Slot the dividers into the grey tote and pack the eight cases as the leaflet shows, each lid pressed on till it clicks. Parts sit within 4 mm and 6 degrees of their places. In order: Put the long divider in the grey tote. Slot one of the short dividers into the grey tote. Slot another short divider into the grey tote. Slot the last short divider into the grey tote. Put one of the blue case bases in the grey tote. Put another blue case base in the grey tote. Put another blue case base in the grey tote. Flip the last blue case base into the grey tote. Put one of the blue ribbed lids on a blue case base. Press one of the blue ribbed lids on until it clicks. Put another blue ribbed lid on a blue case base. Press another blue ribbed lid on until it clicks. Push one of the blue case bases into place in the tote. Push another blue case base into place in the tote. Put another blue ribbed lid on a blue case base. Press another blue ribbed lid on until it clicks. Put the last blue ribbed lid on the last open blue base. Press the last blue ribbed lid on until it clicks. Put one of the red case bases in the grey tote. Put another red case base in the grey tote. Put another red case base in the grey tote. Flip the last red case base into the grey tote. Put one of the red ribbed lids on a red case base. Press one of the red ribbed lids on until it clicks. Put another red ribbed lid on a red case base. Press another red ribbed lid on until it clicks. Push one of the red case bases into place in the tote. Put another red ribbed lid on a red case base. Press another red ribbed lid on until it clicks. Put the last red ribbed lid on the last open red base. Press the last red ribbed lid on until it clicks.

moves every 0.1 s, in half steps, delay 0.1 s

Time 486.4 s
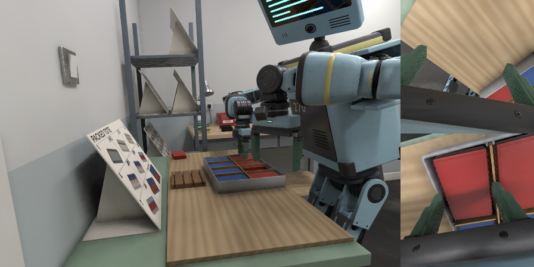C509 R546570511500600501513501401068e546511588 L547547397500600500439500579110e605497346

R500496500499500498500
R500500500499500498481
hold
R500506500
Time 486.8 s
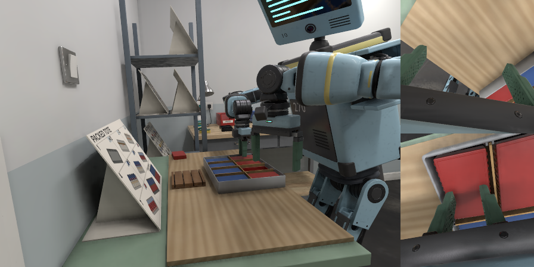C509 R546570511500600500513500401036e546511588 L547547397500600500439500579110e605497346

R500508500
R500510500
R500510500
R500510500
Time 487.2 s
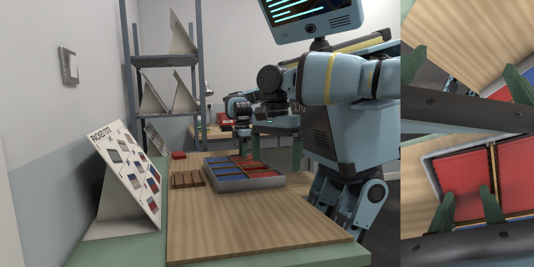C509 R546571511500600500513500401036e546512588 L547547397500600500439500579110e605497346

R500508500
R500508500
R500510500
R500514500e500498500
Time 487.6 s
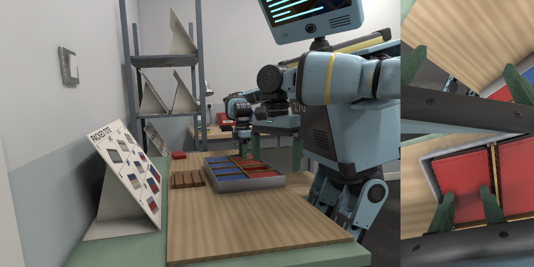C509 R546573511500600500513500401036e547513588 L547546397500600500439500579110e605497346

R500512500
R501514502
R501516502
R501518502
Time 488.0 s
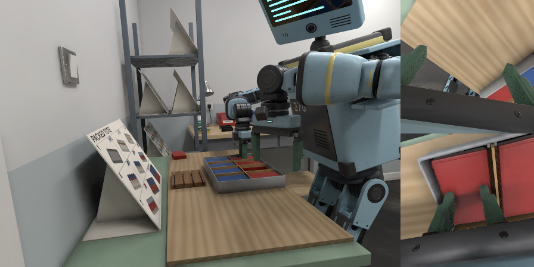C509 R546573511500600500513500401036e547512588 L547547397500600500439500579110e605497347

R501520502
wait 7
R501514502
R501506502
R501492502
R500476503500500500505
